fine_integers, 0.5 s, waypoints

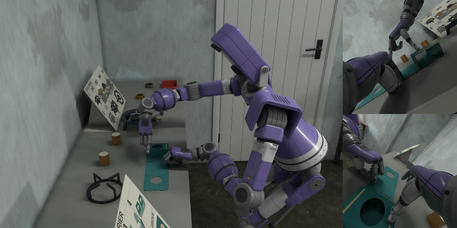R 587 -15 68, 1 31 -95, 1 95 31, 80, tips 14 -20 119, 15 106 124, 6 44 74, -10 40 66. L 504 30 10, 66 -4 -75, -75 4 -66, 0, tips 21 -44 81, 17 -48 125, 6 -44 74, -10 -40 66. Base. Camera 470 1374 946, 0 -89 -45, -100 1 -3
58729,-1515,6816,107,30989,4894,7950,1391,-1982,11920,1534,10556,12375,628,4380,7420,-1019,4042,6608,50400,3011,1030,-17594,18650,-7031,0,2110,-4370,8056,1710,-4787,12455,597,-4378,7403,-1039,-4032,6642,0,0,0

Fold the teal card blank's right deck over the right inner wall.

58814,-912,6856,104,30995,4939,7799,1393,-1838,11981,1540,10569,12346,629,4378,7401,-1018,4001,6588,50421,3146,-127,-17687,18755,-6793,0,2113,-4419,8076,1886,-3622,11973,628,-4338,7442,-1041,-4032,6633,-2,10,2
